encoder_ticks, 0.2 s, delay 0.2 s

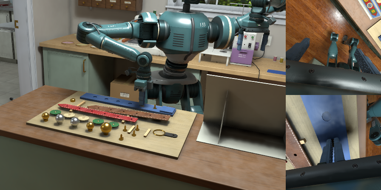R joints 93 75 -115 136 -106 74 5, 297 -276 40, 0 0 -100, -84 54 0, 6. L joints -33 133 58 113 128 -89 56, 363 204 322, 0 0 -100, 0 -100 0, 110. Torso joints 383. Base. Camera 1588 -613 581, -90 24 -35, 23 97 6
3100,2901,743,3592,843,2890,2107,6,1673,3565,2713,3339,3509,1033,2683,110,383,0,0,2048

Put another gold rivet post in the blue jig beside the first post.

3096,2903,740,3591,835,2884,2105,22,1673,3566,2713,3338,3510,1033,2682,110,383,0,0,2048
